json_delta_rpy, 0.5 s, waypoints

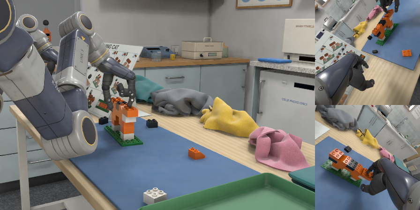R 450 61 125, 3 1 -100, 99 -13 3, 24, tips 15 20 125, 14 73 125, 7 43 74, -10 40 66, -21 39 59. L 377 391 122, 0 -1 -100, -86 51 -1, 25, tips 15 -19 124, 15 -75 125, 6 -44 74, -10 -40 66, -21 -39 59. Base. Camera 44 -829 338, 50 84 -22, 86 -51 2

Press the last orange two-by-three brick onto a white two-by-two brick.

{"right": {"position": {"x": -1.1, "y": -0.9, "z": 5.3}, "rotation": {"roll": -0.4, "pitch": 1.5, "yaw": 0.3}, "grip": 0.24, "thumb": {"thumb_x": 0.1, "thumb_y": -0.7, "thumb_z": 0.0}, "index": {"index_x": 2.1, "index_y": -0.6, "index_z": 0.4}, "middle": {"middle_x": 0.0, "middle_y": 0.0, "middle_z": 0.1}, "little": {"little_x": 0.2, "little_y": -0.1, "little_z": -0.1}}, "left": {"position": {"x": 1.1, "y": 0.3, "z": -0.5}, "thumb": {"thumb_x": 0.6, "thumb_y": 0.0, "thumb_z": 0.0}, "index": {"index_x": 0.0, "index_y": 0.1, "index_z": 0.0}, "middle": {"middle_x": -0.1, "middle_y": -0.3, "middle_z": -0.1}, "ring": {"ring_x": 0.0, "ring_y": 0.1, "ring_z": -0.3}, "little": {"little_x": 0.2, "little_y": 0.0, "little_z": 0.1}}, "base": {"forward": 0.1, "left": 0.0, "turn_left": 0.0}}
